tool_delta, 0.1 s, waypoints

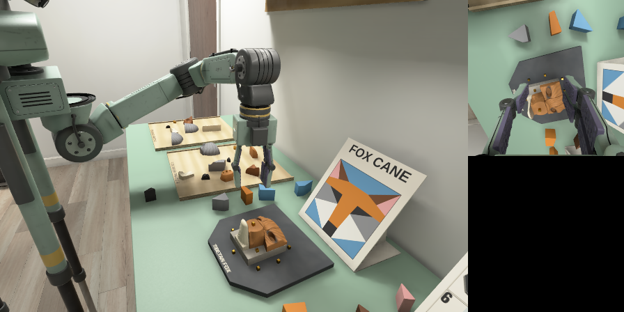R 48 316 517, 1 100 -3, 98 0 19, 54. Base. Camera 1311, 1 45 89, 100 -2 0

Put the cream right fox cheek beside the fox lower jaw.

R531491501502501506500 B499499500
